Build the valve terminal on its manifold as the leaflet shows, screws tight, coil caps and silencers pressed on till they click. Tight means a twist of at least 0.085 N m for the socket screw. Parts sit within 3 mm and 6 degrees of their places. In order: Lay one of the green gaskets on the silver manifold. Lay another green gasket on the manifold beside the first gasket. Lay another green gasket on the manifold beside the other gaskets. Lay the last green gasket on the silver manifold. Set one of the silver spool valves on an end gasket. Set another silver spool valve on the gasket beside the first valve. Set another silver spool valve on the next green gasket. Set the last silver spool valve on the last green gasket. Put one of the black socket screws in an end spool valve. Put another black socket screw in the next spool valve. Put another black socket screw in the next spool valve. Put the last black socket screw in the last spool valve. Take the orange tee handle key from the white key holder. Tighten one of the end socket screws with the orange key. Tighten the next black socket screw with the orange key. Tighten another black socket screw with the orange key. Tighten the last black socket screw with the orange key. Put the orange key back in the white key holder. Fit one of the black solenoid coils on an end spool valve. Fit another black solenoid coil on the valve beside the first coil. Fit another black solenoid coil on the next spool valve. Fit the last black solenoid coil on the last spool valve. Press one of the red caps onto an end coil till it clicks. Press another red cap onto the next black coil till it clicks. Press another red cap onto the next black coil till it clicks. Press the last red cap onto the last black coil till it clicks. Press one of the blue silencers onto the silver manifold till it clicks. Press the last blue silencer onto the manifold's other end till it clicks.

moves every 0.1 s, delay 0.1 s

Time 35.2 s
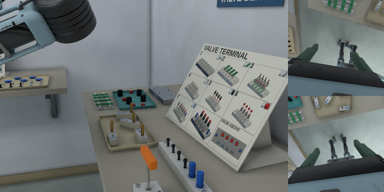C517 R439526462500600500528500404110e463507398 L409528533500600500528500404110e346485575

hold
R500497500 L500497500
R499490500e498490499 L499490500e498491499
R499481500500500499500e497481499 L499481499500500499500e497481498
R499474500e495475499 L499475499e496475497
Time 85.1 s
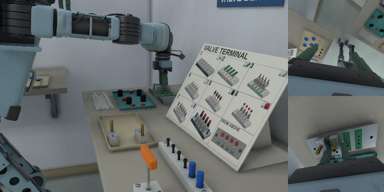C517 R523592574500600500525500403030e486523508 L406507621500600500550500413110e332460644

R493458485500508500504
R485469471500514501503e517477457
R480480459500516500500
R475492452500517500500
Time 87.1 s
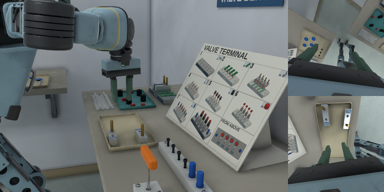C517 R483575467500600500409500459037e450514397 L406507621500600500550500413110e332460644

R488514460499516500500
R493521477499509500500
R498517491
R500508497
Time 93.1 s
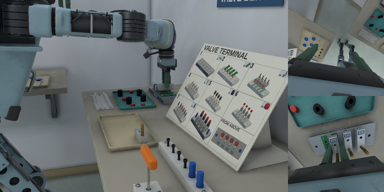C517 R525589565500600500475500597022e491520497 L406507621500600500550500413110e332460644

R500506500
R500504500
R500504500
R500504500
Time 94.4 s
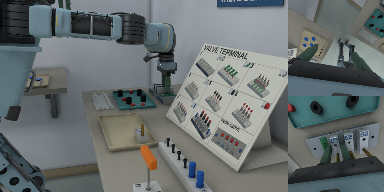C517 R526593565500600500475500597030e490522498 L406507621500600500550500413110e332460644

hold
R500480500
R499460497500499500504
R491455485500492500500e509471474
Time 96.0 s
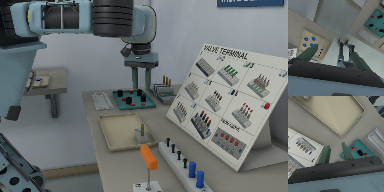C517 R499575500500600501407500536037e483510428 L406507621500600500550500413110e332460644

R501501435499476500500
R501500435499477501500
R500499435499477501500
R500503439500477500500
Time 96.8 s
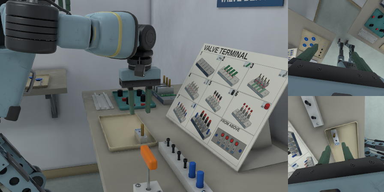C517 R498580452500600500403500475037e447514396 L406507621500600500550500413110e332460644

R501506499500499500500e501500500
Re501501500
hold
hold
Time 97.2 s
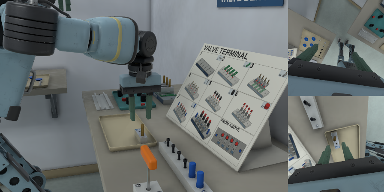C517 R498583451500600500404500473037e446515396 L406507621500600500550500413110e332460644

hold
hold
R500514501
R500528502
R500533501
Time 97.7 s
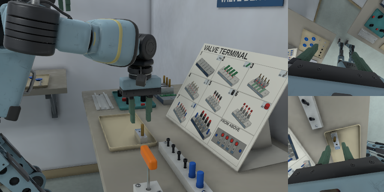C517 R498587451500600500404500473037e447515396 L406507621500600500550500413110e332460644

R500529499
R500519500
R500509500
hold
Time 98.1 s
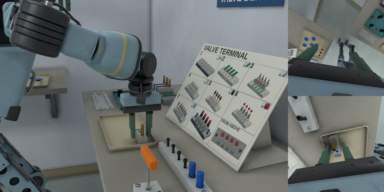C517 R499597451500600500404500474037e450515398 L406507621500600500550500413110e332460644

hold
R500499500500500500475
hold
R500500500
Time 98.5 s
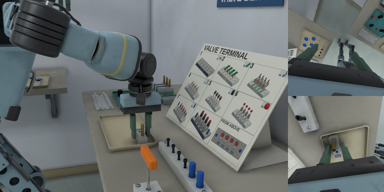C517 R498598451500600500404500474024e450515398 L406507621500600500550500413110e332460644

hold
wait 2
R500485500
R500468502
R500454508
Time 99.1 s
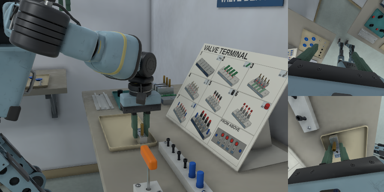C517 R498595451500600500404500474022e449515397 L406507621500600500550500413110e332460644

R500450516500498500500
R501458533500488500500
R501472549500478500500
R501486558499474500500
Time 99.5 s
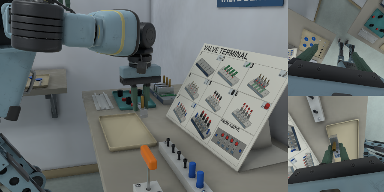C517 R499576459501600501406501467022e451514398 L406507621500600500550500413110e332460644

R501494560500475500500e548493536
R501499562500477501500
R502499562500477500500
R501500562500476500500
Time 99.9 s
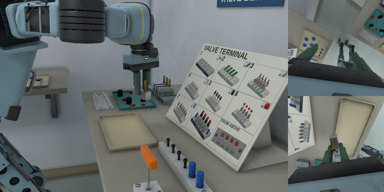C517 R499572484500600500424500435022e471511413 L406507621500600500550500413110e332460644

R502498562501476500500
R504499562501477500500e531494556
R507500561501477500500e526494558
R514500559501476500500e520497556
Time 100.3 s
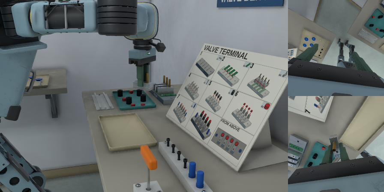C517 R501572511500600499452499413022e487509436 L406507621500600500550500413110e333460644

R521500556501475500500e515499556
R528500553500474499500
R533500550500474499500
R539502546501475499500
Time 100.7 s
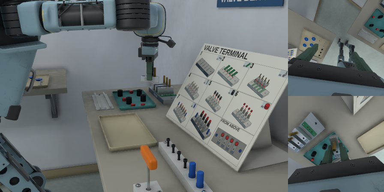C517 R509572535499600499487499401022e494508460 L406507621500600500550500413110e332460644

R541507540501477499500
R534519531500482499500
R524528522500488499500
R513530511500494499500
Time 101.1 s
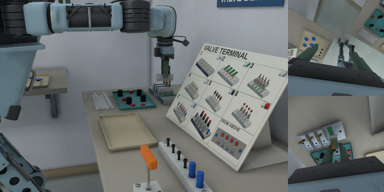C517 R525576553500600500520500402022e494512483 L406507621500600500550500413110e332460644

R506525503
R503515499
R501506498
hold
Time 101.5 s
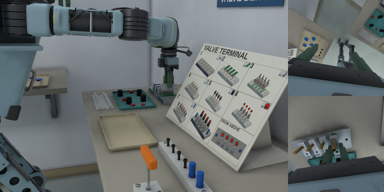C517 R528586556500600500525500403022e493518489 L406507621500600500550500413110e332460644

hold
hold
R499503500
R499507500500500501500
R499509500
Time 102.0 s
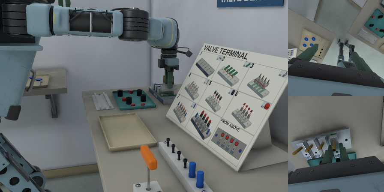C517 R528587556500600500525500403022e493519488 L406507621500600500550500413110e332460644

R499509500
R499507500
R500505500
R500504500
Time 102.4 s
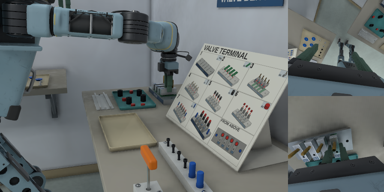C517 R528591556499600500525500403022e493521489 L406507621500600500550500413110e332460644

R499504500
hold
R499501499
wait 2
R500500500500500500500
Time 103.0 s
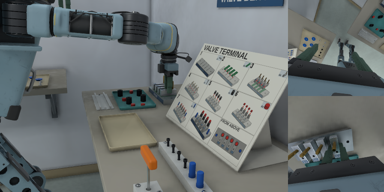C517 R528592556500600500525500403022e493521489 L406507621500600500550500413110e332460644

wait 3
R500500500500500500515
R500500500500500500508
hold
hold
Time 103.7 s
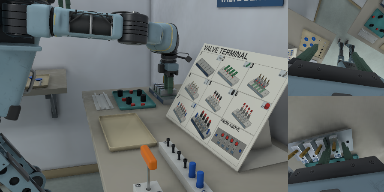C517 R528592556500600500525500403030e493521489 L406507621500600500550500413110e332460644

hold
hold
R499481499
R496464496
R487459486500500500503
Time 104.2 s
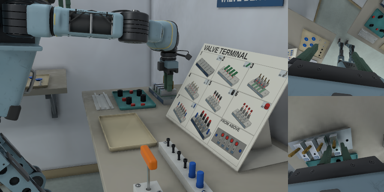C517 R527587556500600500525500403030e493520488 L406507621500600500550500413110e332460644

R475468473500500500497
R466481462
R461494454500500501497
R462501448
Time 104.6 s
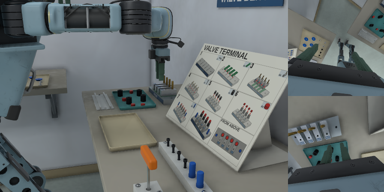C517 R516575543501600500525500403024e495512472 L406507621500600500550500413110e332460644

R468501444e491496441
R479501440
R490501437
R500501435
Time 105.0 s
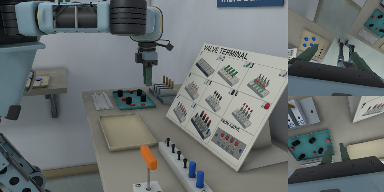C517 R504576519500600501525501403024e491511447 L406507621500600500550500413110e332460644

R506500436
R509500437
R511500437499500500500
R511499436
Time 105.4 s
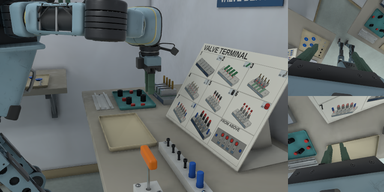C517 R507576492500600501525501403024e479512423 L406507621500600500550500413110e332460644

R511499435
R511500435
R512500437
R513500438
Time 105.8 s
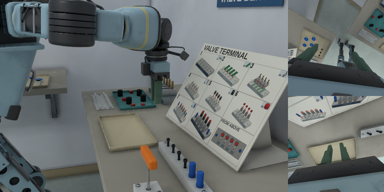C517 R511575464500600500525500403024e464513407 L406507621500600500550500413110e332460644

R513502439
R511508443e477503486
R509514451e483505490 Le501503501
R506521468
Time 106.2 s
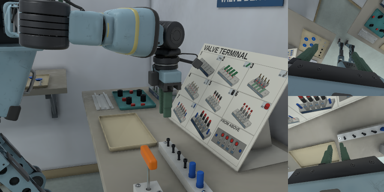C517 R516578439499600500525500403024e452513399 L406507621500600500550500413110e332460644

R504521485
R500517495
hold
hold
